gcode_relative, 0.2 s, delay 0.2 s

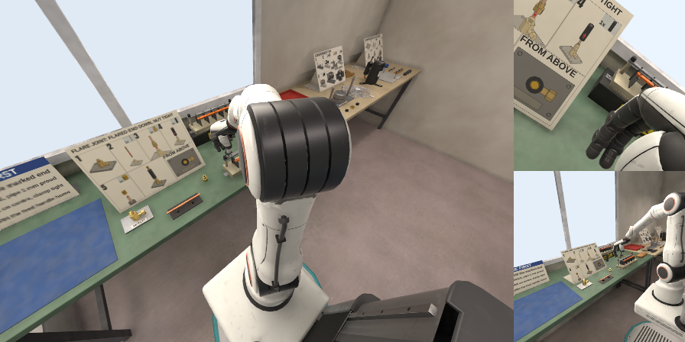R 562 -178 133, 4 0 -100, 100 -1 4, 32, tips 21 39 177, 33 93 178, 9 93 178, -14 57 94, -30 55 85. Base. Head -41 48. Camera 0 104 669, 50 -44 -74, -66 -76 0

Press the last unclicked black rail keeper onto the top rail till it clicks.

G91 G1 X-5.8 Y-36.3 Z18.5 A-1.6 B-1.2 C0.0 S32.6
